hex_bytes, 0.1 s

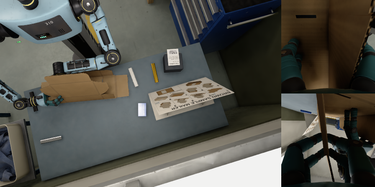R -508 1017 111, 95 20 23, -27 20 94, 0, tips 18 -14 128, 19 -1 124, -19 4 126, -19 -9 127. L -454 1098 245, 0 100 -2, -8 2 100, 112, tips 19 66 131, 19 -67 131, -19 -67 131, -19 66 131. Base. Camera 1110, 0 99 13, 100 0 0

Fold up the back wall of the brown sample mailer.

80783280981F81D7CEFFF8008008008007F87F380080080080080080080080080080080080018E80080080080080080080080C804800800800800800800
